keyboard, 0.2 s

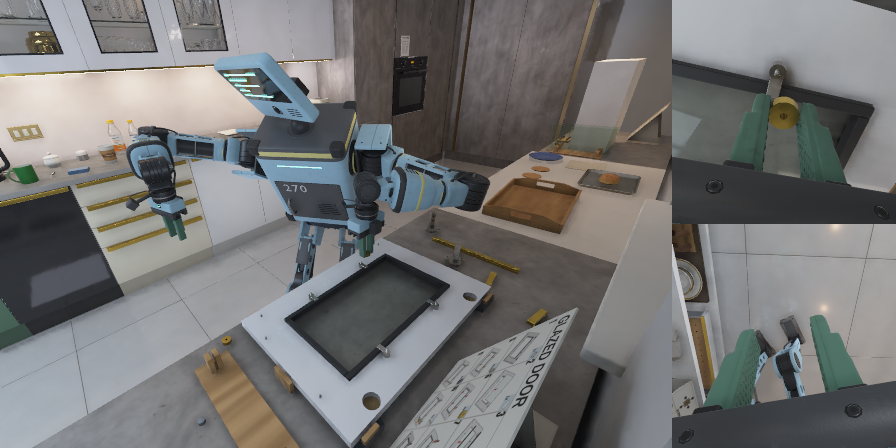R -522 447 816, 0 100 0, -85 0 53, 40. L 67 510 770, 0 100 0, 73 0 69, 22. Base. Camera 610, -2 47 88, 100 5 0

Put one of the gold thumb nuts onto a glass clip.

L> a13 w4 x6
